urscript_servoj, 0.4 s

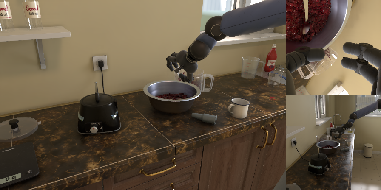R joints 101 54 -117 101 -37 -40 105, 986 -421 1131, 78 -16 -61, 61 40 68, 30, tips 0 -27 158, 15 26 160, -15 26 160. Torso joints 856. Camera 92 210 1471, 82 -41 -39, -44 -90 0
servoj([1.7590, 0.9389, -2.0426, 1.7617, -0.6447, -0.7013, 1.8296])
rq_move(204)
set_thumb([0.000, -0.027, 0.158])
set_index([0.015, 0.026, 0.160])
set_middle([-0.015, 0.026, 0.160])
set_torso([0.856])

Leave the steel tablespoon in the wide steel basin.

halt
